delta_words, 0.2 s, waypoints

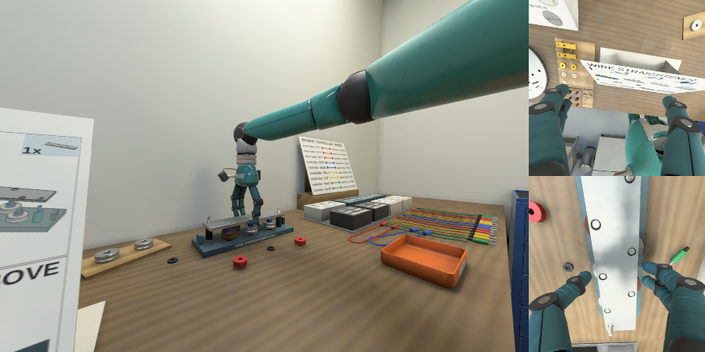R -51 134 515, 1 100 0, -60 0 80, 71, tips 0 -45 146, 12 43 147, -12 43 147. L -464 -175 8, 0 100 0, 75 0 66, 126, tips 0 75 145, 12 -74 147, -12 -74 147. Base. Head -41 2. Camera 202, 0 4 100, 100 0 0

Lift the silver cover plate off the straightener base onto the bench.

R down 4 open 1t500501500i500500500m500500500 L right 0 B500500500 E501500
